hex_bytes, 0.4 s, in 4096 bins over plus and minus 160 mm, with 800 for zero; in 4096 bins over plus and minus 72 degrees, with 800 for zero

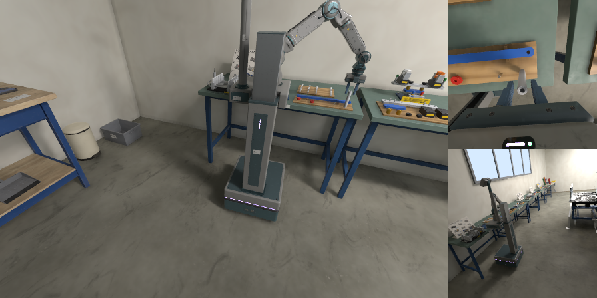R 853 454 1336, 0 100 0, 92 0 -40, 36. Base. Camera 569, 0 57 82, 100 0 0

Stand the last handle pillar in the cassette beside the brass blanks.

8118038BC800800800ABC800800800
